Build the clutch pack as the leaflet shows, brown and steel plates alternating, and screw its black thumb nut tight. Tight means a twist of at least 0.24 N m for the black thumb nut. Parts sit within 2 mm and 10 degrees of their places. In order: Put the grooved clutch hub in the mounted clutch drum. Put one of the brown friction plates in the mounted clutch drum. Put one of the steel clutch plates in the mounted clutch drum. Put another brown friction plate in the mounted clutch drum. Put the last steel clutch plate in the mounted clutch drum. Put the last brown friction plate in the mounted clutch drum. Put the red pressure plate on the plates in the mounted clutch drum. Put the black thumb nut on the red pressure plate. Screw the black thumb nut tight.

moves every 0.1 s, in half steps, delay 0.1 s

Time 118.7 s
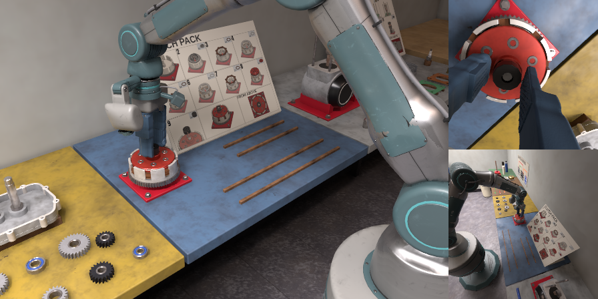C532 R458624447497600491473490404038e533518407

R523498501498376499500
R522496505500376500500
R521496509500376500500
R517496514500376500500
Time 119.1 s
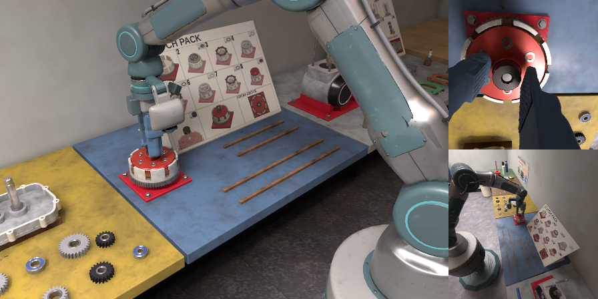C532 R462624447506600492555490417038e532519407

R514498517500376500500
R510498519500376500500
R506498518501380498500
R500498516503398500500
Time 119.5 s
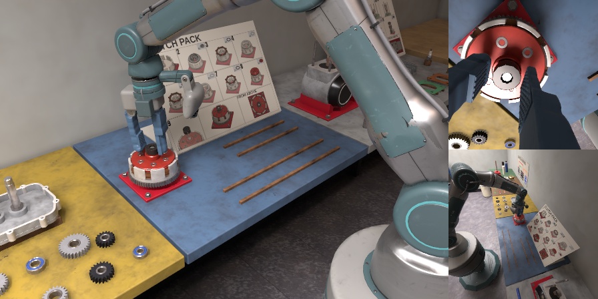C532 R464624451510600499599490489038e532519407

R495498512502422501482
R495496506500456500500
R499496502500484500500
hold
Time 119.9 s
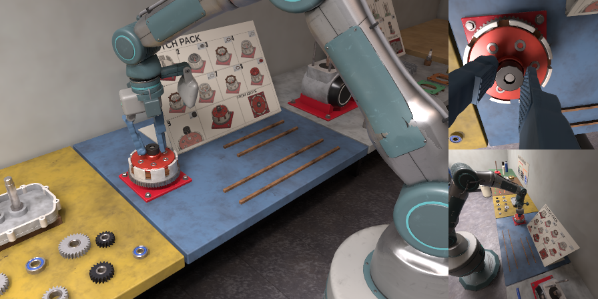C532 R463624453510599504593490535031e531519406

R504498498502506501500
R504496495500528500500
R504496493500554500500
R503498487500586500500
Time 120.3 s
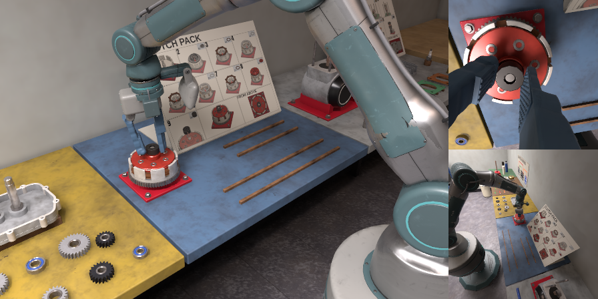C532 R463624452510599503597490523030e531519406

R500498484500610500500
R497498482500622500500
R494498485499624502500
R490498487499624502500
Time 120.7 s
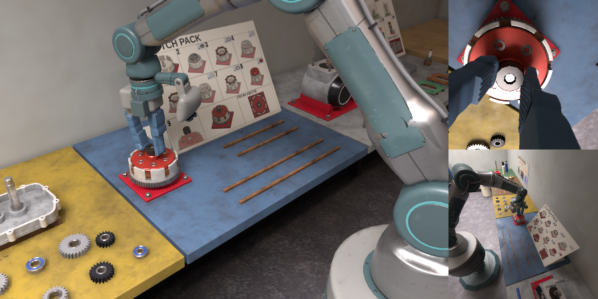C532 R463624449509599496586490451030e531519407

R488498490499624502500
R485498493500624500500
R484496497500624500500
R483498499500624500500
